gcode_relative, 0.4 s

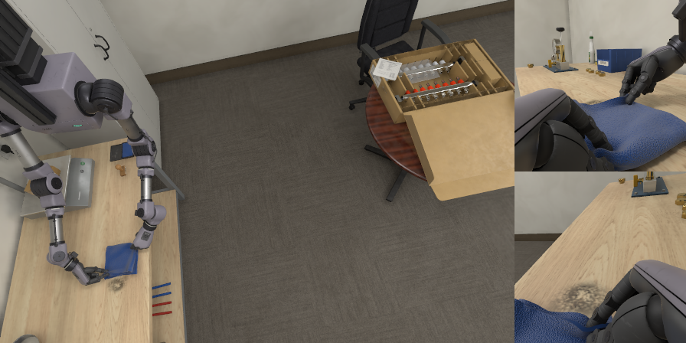R 563 -54 28, -18 65 -74, 98 10 -15, 0, tips 14 39 125, 21 54 127, 5 44 67, -11 40 59, -27 38 54. L 437 69 18, 12 -64 -76, -96 13 -26, 0, tips 14 -39 126, 21 -59 127, 5 -45 63, -12 -43 56, -28 -40 51. Base. Camera 776 785 1386, -45 -5 -89, 7 99 -9

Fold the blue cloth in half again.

T1 G91 G1 X2.2 Y-0.1 Z-0.4
T1 M100 (middle) 0.0 1.1 -3.2
T1 M100 (ring) -0.2 3.0 -3.1
T1 M100 (little) -0.2 1.8 -2.9
T2 M100 (thumb) -0.2 -0.4 -1.0
T2 M100 (index) 0.0 1.1 -0.9
